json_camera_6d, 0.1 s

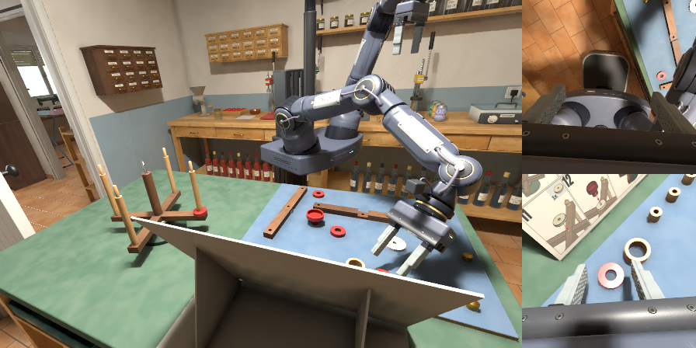R 271 182 505, -60 80 8, -37 -36 85, 56. L 454 -388 746, 7 91 42, -79 31 -53, 110. Base. Camera 459, -7 -91 -42
{"right": {"position": [0.271, 0.182, 0.505], "rotation": [-0.708, -0.485, -0.514, -0.372, -0.363, 0.854], "gripper": 0.056}, "left": {"position": [0.454, -0.388, 0.746], "rotation": [0.608, 0.292, -0.738, -0.791, 0.306, -0.530], "gripper": 0.110}, "base": [0.000, 0.000, 0.000]}

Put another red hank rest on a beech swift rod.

{"right": {"position": [0.270, 0.191, 0.508], "rotation": [-0.708, -0.485, -0.514, -0.372, -0.363, 0.854], "gripper": 0.056}, "left": {"position": [0.454, -0.388, 0.746], "rotation": [0.608, 0.292, -0.738, -0.791, 0.306, -0.530], "gripper": 0.110}, "base": [0.000, 0.000, 0.000]}
